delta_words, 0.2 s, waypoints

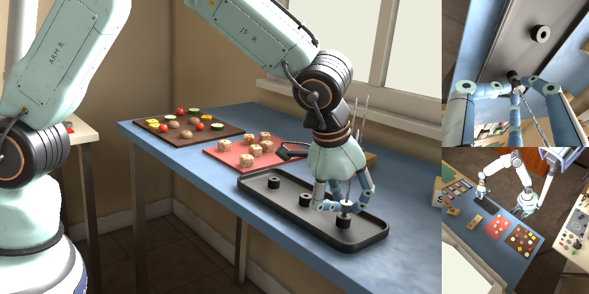R 231 348 656, 31 93 22, 76 -38 52, 21, tips 0 -16 133, 17 9 148, -18 9 148. Base. Camera 405, 1 35 94, 100 -3 0

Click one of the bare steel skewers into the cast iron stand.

R down 1 close 14t500500500i489498496m511498496 B500500500
